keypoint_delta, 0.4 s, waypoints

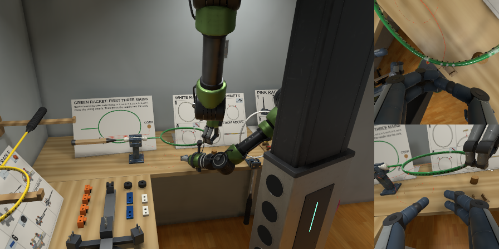R 41 678 1123, -22 39 89, 97 5 22, 29, tips 0 -24 145, 12 22 146, -12 22 146. L 129 661 1219, -17 96 -21, 61 26 75, 0, tips 0 4 129, 12 -5 131, -12 -4 131. Base. Camera 1561, 1 42 91, 100 -3 0

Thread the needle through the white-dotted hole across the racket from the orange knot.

R500500500t500500500i500500500m500500500 L510481492497500502495500504t500498499i500502498m500503498 B500500500
